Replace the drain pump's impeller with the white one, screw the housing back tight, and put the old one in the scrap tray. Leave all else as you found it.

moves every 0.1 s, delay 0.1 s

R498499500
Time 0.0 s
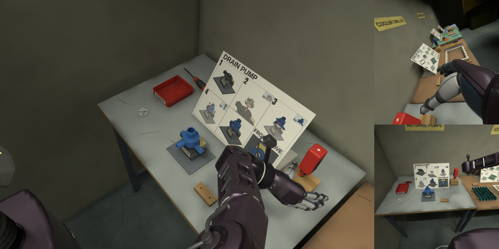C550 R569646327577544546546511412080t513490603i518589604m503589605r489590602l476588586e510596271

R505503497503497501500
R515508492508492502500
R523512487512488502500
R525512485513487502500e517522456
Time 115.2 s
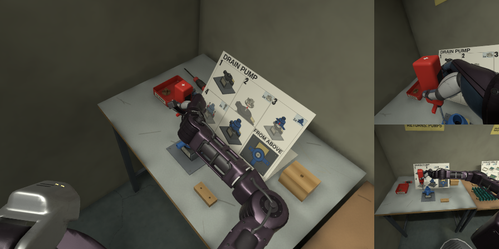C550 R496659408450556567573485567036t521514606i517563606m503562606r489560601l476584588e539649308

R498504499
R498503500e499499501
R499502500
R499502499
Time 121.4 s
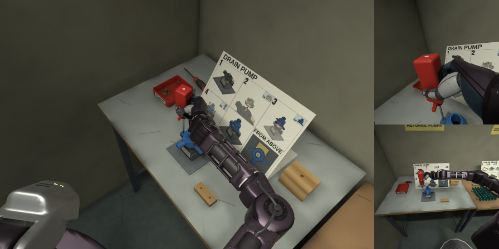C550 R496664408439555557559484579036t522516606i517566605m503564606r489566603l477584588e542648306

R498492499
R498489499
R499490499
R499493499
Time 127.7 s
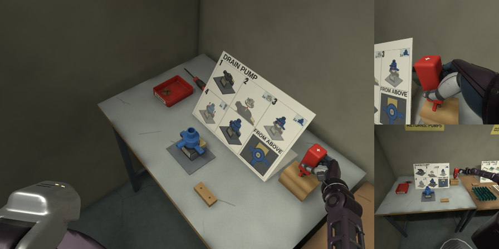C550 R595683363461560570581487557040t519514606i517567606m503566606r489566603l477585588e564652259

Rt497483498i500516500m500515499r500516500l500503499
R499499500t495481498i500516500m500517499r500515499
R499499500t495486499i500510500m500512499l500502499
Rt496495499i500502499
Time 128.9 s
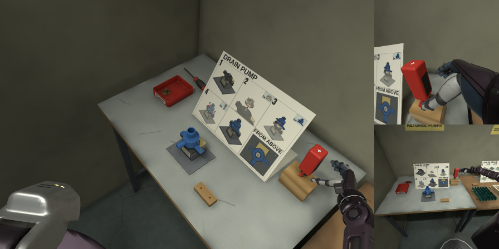C550 R602679352461560570582487557076t513495604i517583605m503584605r489584602l476585587e564652252

R495475462l500499501
R492473461
R492478470
R495487485
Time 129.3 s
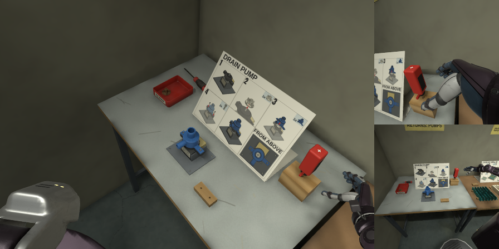C550 R600670336461560570582487556076t513495604i517583605m503584605r489584602l476584588e564646237

hold
hold
hold
hold
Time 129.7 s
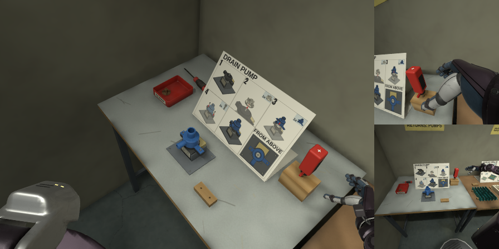C550 R600668334461560570581487557076t513495604i517583605m503584605r489584602l476583588e563645233

hold
hold
hold
hold
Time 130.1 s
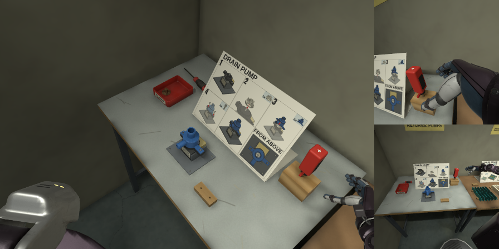C550 R600668334461560570581487557076t513495604i517583605m503584605r489584602l476583588e563645233

hold
hold
hold
hold
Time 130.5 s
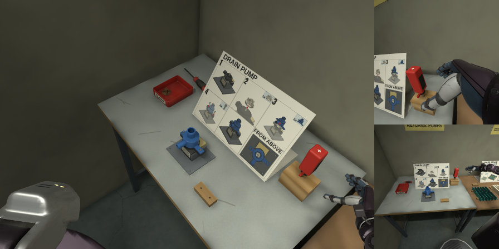C550 R600668334461560570581487557076t513495604i517583605m503584605r489584602l476583588e563645233

done
